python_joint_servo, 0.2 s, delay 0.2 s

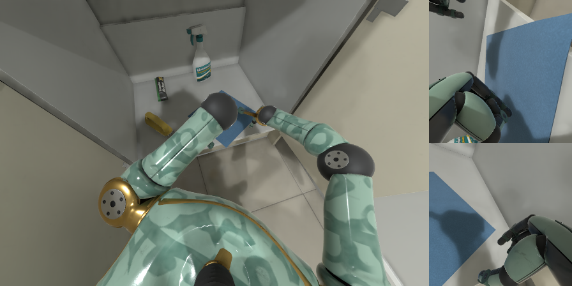R joints 108 -11 43 61 92 38 -87, 521 54 82, 3 21 -98, 99 -12 0, 30, tips 13 10 104, 13 69 106, 5 37 62. L joints 115 -22 -19 109 -7 39 -12, 474 218 25, 29 49 -82, -86 50 0, 0, tips 17 -37 68, 15 -38 104, 5 -37 63. Torso joints 22. Camera 112 31 576, 42 22 -88, 47 -89 0
right.servo_j([1.883, -0.198, 0.758, 1.064, 1.597, 0.667, -1.518])
right.gripper.move(0.030)
right.move_thumb(0.013, 0.010, 0.104)
right.move_index(0.013, 0.069, 0.106)
right.move_middle(0.005, 0.037, 0.062)
left.servo_j([2.005, -0.378, -0.337, 1.895, -0.117, 0.688, -0.217])
left.gripper.move(0.000)
left.move_thumb(0.017, -0.037, 0.068)
left.move_index(0.015, -0.038, 0.104)
left.move_middle(0.005, -0.037, 0.063)
torso.move(0.022)

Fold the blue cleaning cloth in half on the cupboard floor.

right.servo_j([1.884, -0.198, 0.758, 1.065, 1.598, 0.668, -1.519])
right.move_index(0.013, 0.069, 0.105)
left.servo_j([2.079, -0.348, -0.298, 1.922, -0.131, 0.654, -0.256])
left.move_index(0.015, -0.040, 0.105)
